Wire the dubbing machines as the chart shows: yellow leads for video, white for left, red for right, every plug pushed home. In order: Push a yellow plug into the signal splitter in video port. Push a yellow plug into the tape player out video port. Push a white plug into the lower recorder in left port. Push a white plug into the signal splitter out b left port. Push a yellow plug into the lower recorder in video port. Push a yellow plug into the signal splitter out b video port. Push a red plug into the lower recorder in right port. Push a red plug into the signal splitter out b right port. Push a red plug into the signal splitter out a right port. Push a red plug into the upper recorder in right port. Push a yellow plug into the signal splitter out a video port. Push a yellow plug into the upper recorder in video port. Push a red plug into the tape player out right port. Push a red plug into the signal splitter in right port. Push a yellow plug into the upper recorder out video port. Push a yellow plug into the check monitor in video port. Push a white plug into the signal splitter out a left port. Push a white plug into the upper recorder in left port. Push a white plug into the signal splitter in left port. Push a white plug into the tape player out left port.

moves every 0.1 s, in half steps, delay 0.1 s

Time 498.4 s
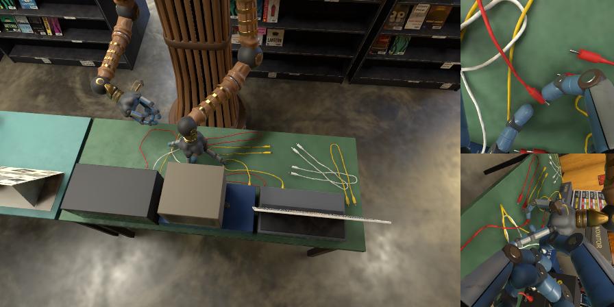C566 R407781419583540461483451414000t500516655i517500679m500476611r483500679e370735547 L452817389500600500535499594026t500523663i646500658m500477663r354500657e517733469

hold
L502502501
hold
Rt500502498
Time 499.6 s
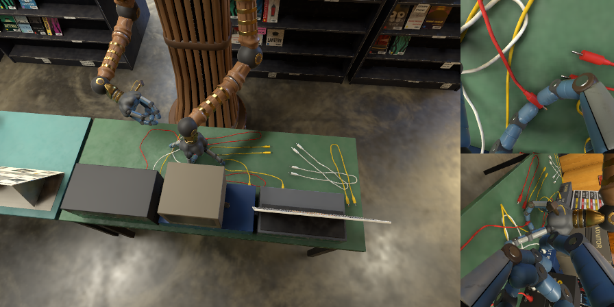C566 R407781419583540461483451414000t500515656i517500679m500476611r483500679e370735547 L452819389500600500534500594006t500514661i640500663m500488659r359500661e517733469

Rt500504494 Li492500506r508500506
Rt500504495 Li492500506r508500506
Rt500503496
L502498501
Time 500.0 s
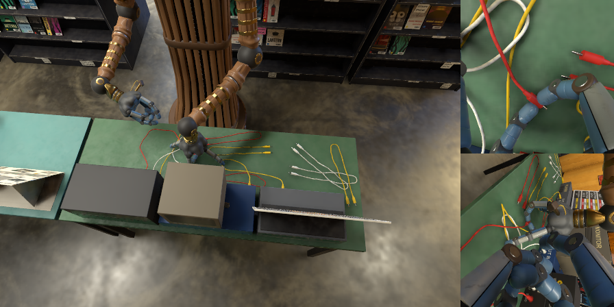C566 R407781419583540461483451414000t500517652i517500679m500476611r483500679e370735547 L452819389500600500534500594006t500513661i637500665m499488660r361500663e517733469

L502492501i492500506r508500506
L503486504e507498495
Rt500502499 L502482505r508500505
L502480505r508500505
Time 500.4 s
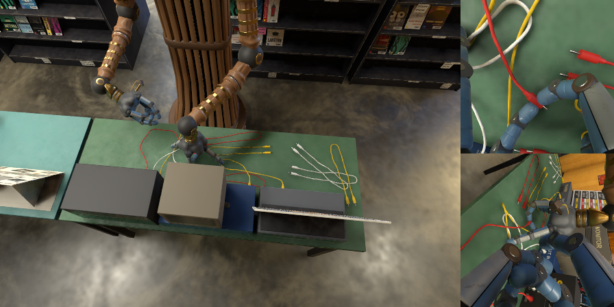C566 R407781419583540461483451414000t500517652i517500679m500476611r483500679e370735547 L452816389500600500534500594006t500513661i631500670m499488660r368500668e518733469

Rt500502499 L502480505r508500505
Rt500502499 L503486504r508500505
Rt500502500 L501494503r508500504
Rt500502500
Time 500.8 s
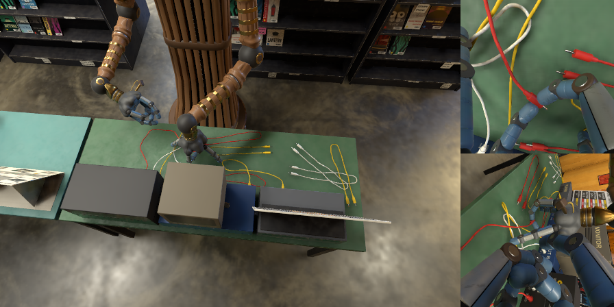C566 R407781419583540461483451414000t500516654i517500679m500475611r483500679e370735547 L452813390500600500534500594006t500513661i630500671m499488660r378500674e518733470

hold
Rt500504495 Lr503500501
L501494503496504503500
Rt500504494 L497486505491510504500
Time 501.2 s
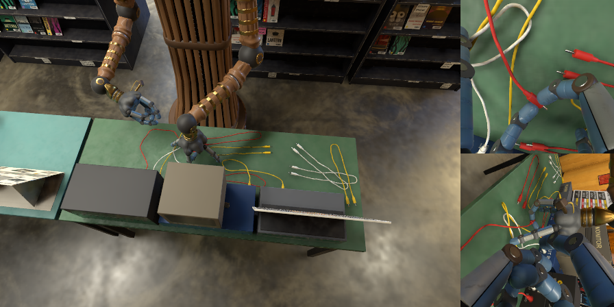C566 R407781419583540461483451414000t500516655i517500679m500476611r483500679e370735547 L452813390500600500535500594006t500513661i629500671m499488660r383500676e518733470

R504500502 L497482510487514507500
R509502500 L497480510487514507500e484518559
R513504497 L497480510487512507500
R512504495 L496482507488512505500e489510544
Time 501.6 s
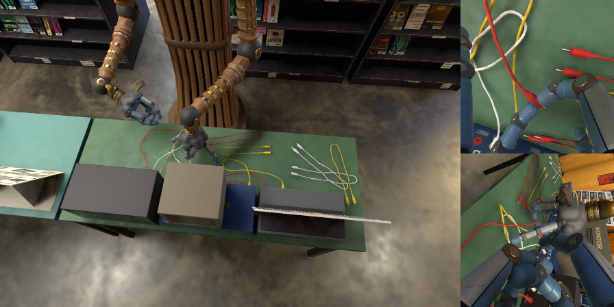C566 R408781419583540461483451414000t500517652i517500679m500476611r483500679e371735547 L451809391494599491544510589006t500513661i629500671m499488660r384500677e517736480

R512504495t500502499 L497484505488512505500e513502522
R514504494 L497484505488514505500
R519506494t500502499 L497484505487514507500e561490495
R523510494t500502499 L497484510486518511500
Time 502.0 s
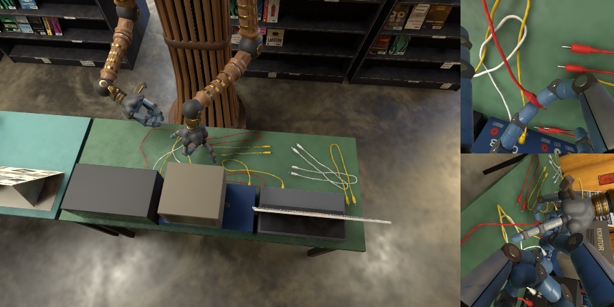C566 R411783417583540461483451414000t500517653i517500679m500476611r483500679e371735546 L450806391488598483552521583006t500513661i629500671m499488660r384500677e519737487

R527512491t500502500 L499486511485520513500
R530512490t500502500 L499488511483520512500
R530514488t500503498 L497488510482520513500
R530514490t500504495 L497488510482520513500
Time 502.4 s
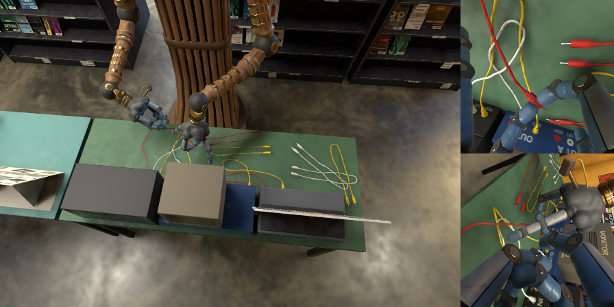C566 R417785415583540461483451414000t500515656i517500679m500476611r483500679e372736544 L449803393478594473561535571005t500513661i629500671m499488660r384500677e535733486

R530512488 L498490508483522512500
R532512489t500504494 L496492507483522512500
R530514488t500503496 L496492507482520513500
R528512489 L496492507482520513500
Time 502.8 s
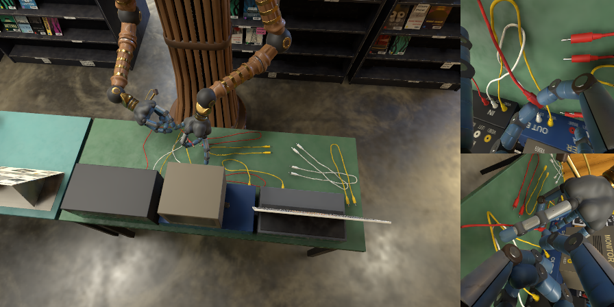C566 R424789412583540461483451414000t500517652i517500679m500476611r483500679e373737541 L447801394465587465568549555005t500513661i629500671m499488660r384500677e549729487

R527508491 L498492508482520513500
R524510492500502500500 L497492510483522512500
R521510493t500502498 L498494508483522512500
R519508494t500502499 L497496505482520513500
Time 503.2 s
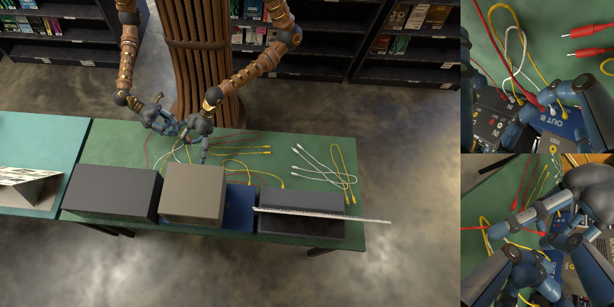C566 R430791410583540461483451414000t500517652i517500679m500476611r483500679e374737539 L446799396452578461570561536005t500513661i629500671m499488660r384500677e559723487

R516508495 L498496504483520512500
R514508494t500502500 L498496504484518510500
R513506496 L498498504486516511500
R513504497t500502500 L498500504489512508500
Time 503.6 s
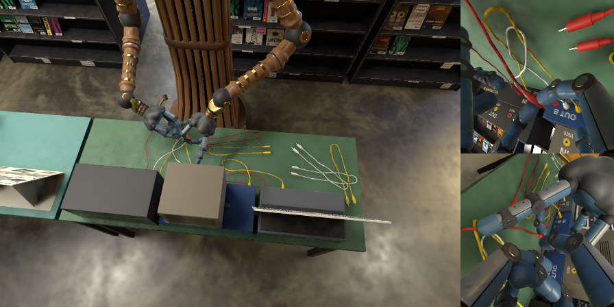C566 R433793408583540461483451414000t500516654i517500679m500476611r483500679e374738536 L445798396440569459569570518005t500513661i629500671m499488660r384500677e567718484

R507502499t500502498 L501500503493508505500
R502500501t500504495 L498498504
R499500502
Rt500504495
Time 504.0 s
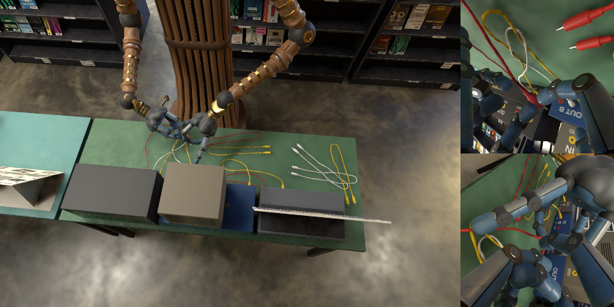C566 R435794407583540461483451414000t500516654i517500679m500476611r483500679e375738536 L445798396436565459567573512005t500513661i629500671m499488660r384500677e570715481

Rt500503496
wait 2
R497498501 L497498501
Rt500502499
hold
Rt500502499
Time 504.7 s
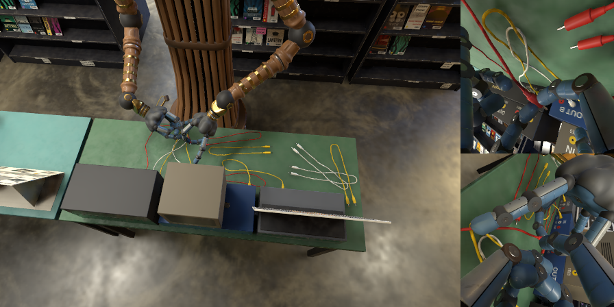C566 R435794407583540461483451414000t500517653i517500679m500476611r483500679e375738536 L445798396436565459567573512005t500513661i629500671m499488660r384500677e570715480

Rt500502499
Rt500502500
Rt500502500 L499500502e493510514
Rt500503498 Le485520530
Rt500504495 Le481522538
Le479522538
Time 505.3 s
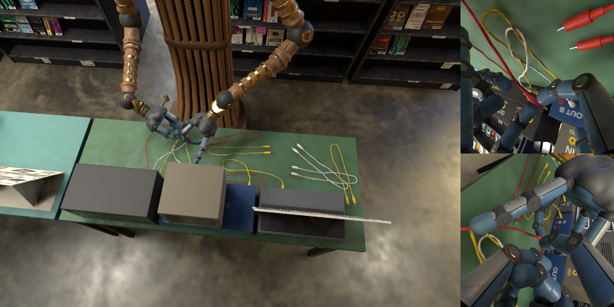C566 R435794407583540461483451414000t500515656i517500679m500476611r483500679e375738536 L445798396436565459567573512005t500513661i629500671m499488660r384500677e568717484

Rt500504495 Le476524539
Rt500503496 Le473524540
Le470524541
Le469524540
